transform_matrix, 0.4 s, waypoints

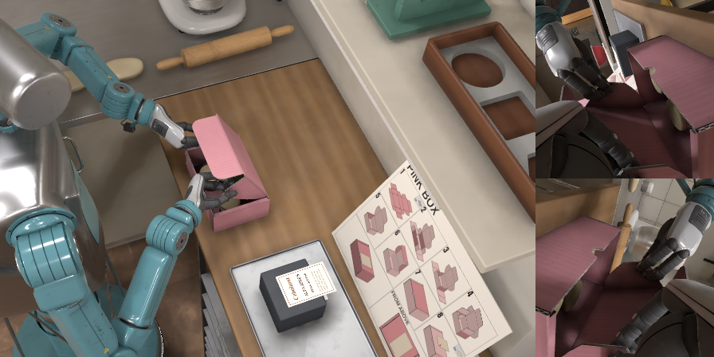R 444 -81 1046, 92 0 -40, 5 99 11, 0, tips 15 39 124, 20 50 125, 5 50 125. L 446 88 1046, 92 0 -39, -5 99 -11, 0, tips 15 -39 123, 21 -50 125, 5 -52 126. Base. Camera 133 -862 2353, 26 50 -83, 92 -38 6
right matrix: -0.395 0.051 0.917 0.444 0.125 0.992 -0.002 -0.081 -0.910 0.114 -0.399 1.046; gripper: 0.000; thumb: 0.015 0.039 0.124; index: 0.020 0.050 0.125; middle: 0.005 0.050 0.125
left matrix: -0.391 -0.052 0.919 0.446 -0.124 0.992 0.003 0.088 -0.912 -0.113 -0.394 1.046; gripper: 0.000; thumb: 0.015 -0.039 0.123; index: 0.021 -0.050 0.125; middle: 0.005 -0.052 0.126
base: 0.000 0.000 0.000

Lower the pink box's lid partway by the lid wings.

right matrix: -0.344 0.053 0.937 0.441 0.126 0.992 -0.010 -0.083 -0.930 0.115 -0.348 1.040; thumb: 0.022 0.069 0.109; index: 0.020 0.033 0.117; middle: 0.005 0.036 0.116
left matrix: -0.346 -0.049 0.937 0.443 -0.122 0.993 0.007 0.087 -0.930 -0.111 -0.349 1.040; gripper: 0.001; thumb: 0.019 -0.067 0.109; index: 0.019 -0.033 0.116; middle: 0.004 -0.041 0.119
